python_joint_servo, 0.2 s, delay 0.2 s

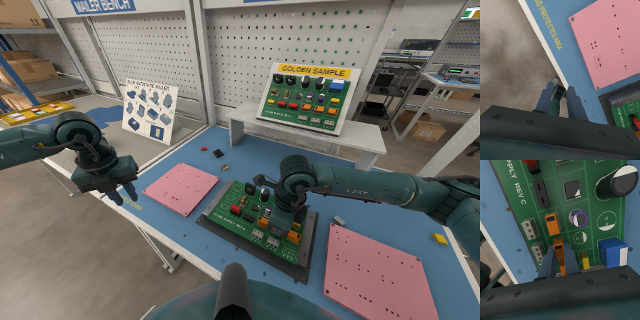R joints 69 40 -80 126 -105 96 23, 342 -119 51, 1 1 -100, 86 -51 0, 15. L joints 98 68 -96 116 -87 89 -111, 400 300 123, 1 0 -100, 35 -94 0, 26. Torso joints 396. Base. Camera 115 -2 480, 78 -2 -63, -3 -100 0
right.servo_j([1.211, 0.705, -1.389, 2.191, -1.833, 1.670, 0.408])
right.gripper.move(0.015)
left.servo_j([1.709, 1.189, -1.680, 2.033, -1.524, 1.562, -1.945])
left.gripper.move(0.026)
torso.move(0.396)
base.move(0.000, 0.000, 0.000)

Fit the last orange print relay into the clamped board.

right.servo_j([1.208, 0.706, -1.392, 2.187, -1.836, 1.670, 0.404])
right.gripper.move(0.029)
left.servo_j([1.709, 1.188, -1.679, 2.032, -1.523, 1.563, -1.944])
